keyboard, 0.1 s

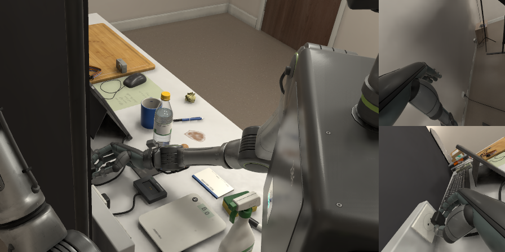R -193 968 1088, -78 36 -51, -55 -3 83, 29, tips 19 33 148, 25 80 149, 5 80 149, -15 73 145, -33 75 130. L -388 533 566, 0 100 0, 99 0 -16, 114, tips 18 13 147, 25 -124 148, 5 -124 149, -15 -125 145, -33 -123 122. Camera 1787, 6 58 81, 99 -11 0

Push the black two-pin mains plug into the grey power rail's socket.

R> a1 i1 x15
